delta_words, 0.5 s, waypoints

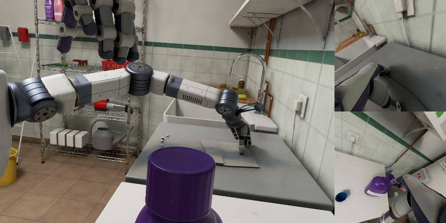R -85 8 315, 0 100 0, 77 0 -63, 96, tips 15 -12 123, 21 106 124, 4 106 125, -13 107 122, -28 104 102. L 324 360 972, 23 97 -8, -46 4 -89, 96, tips 16 12 123, 21 -106 124, 4 -106 125, -12 -107 121, -28 -104 103. Base. Camera 1228, 2 24 97, 100 -7 0

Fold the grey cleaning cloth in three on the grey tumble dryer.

R right 0 L left 2 down 1 near 5 tipaway 0 close 5t499494501i500506501m500505500r500509500l500506503 B500500500
